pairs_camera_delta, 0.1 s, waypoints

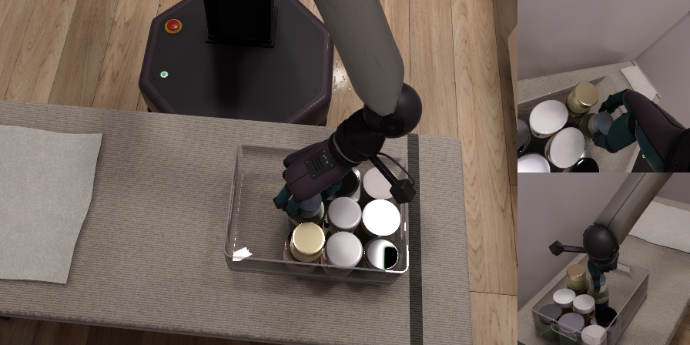R 82 49 880, 1 39 92, -92 36 -14, 37, tips 15 20 124, 24 71 125, 6 72 125, -10 43 56, -22 42 51. Camera 1432, -1 -39 -92

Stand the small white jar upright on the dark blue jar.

position x=+1 y=+2 z=+4 rotation rx=-0.1 ry=+0.1 rz=+0.0 grip=-15 thumb thumb_x=+1 thumb_y=+18 thumb_z=-4 index index_x=-1 index_y=-8 index_z=-2 middle middle_x=+0 middle_y=-9 middle_z=-3 ring ring_x=+0 ring_y=+0 ring_z=+0 little little_x=+1 little_y=-1 little_z=+1
